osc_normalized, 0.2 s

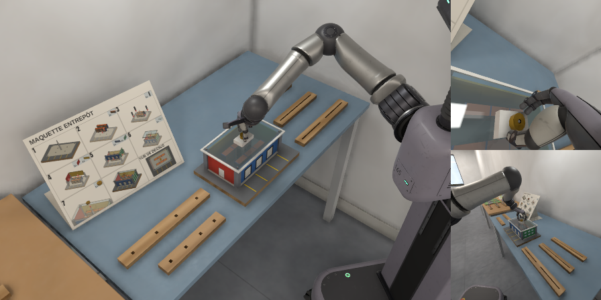R 453 -375 867, 0 0 -100, -2 -100 0, 38, tips 13 14 105, 20 64 105, 5 65 105, -8 34 55. Base. Camera 697 658 1809, -13 -71 -69, -98 18 -1

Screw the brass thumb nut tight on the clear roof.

[0.000, 0.003, 0.000, 0.003, -0.010, 0.670, 0.28, 0.000, 0.034, -0.003, 0.000, -0.012, -0.002, 0.000, -0.012, -0.003, 0.000, 0.002, -0.006, 0.000, 0.000, 0.000]
